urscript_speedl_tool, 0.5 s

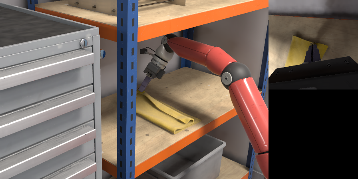R 43 607 1471, -50 86 -9, 28 26 92, 4. Camera 1173, 1 38 92, 100 -2 0

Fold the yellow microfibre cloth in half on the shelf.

speedl(in_tool([0.001, 0.001, 0.000, 0.00, 0.00, 0.00]), a=5)
rq_move(187)
